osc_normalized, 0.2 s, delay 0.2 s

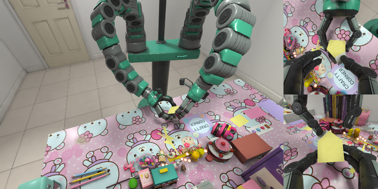R 693 -33 70, 50 77 -40, 84 -55 0, 48, tips 0 -33 146, 12 32 147, -12 32 146. L 718 -5 125, -1 -41 -91, -86 47 -20, 45, tips 0 32 146, 12 -31 147, -12 -31 147. Camera 1122 -172 604, -73 -2 -68, 3 100 -5

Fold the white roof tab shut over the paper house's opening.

[0.000, 0.000, 0.000, 0.000, 0.000, 0.000, 0.47, 0.000, 0.000, 0.000, 0.000, 0.000, 0.000, 0.000, 0.000, 0.000, 0.018, -0.005, -0.029, 0.005, -0.008, 0.000, 0.28, 0.000, 0.000, 0.000, 0.000, 0.000, 0.000, 0.000, 0.000, 0.000]
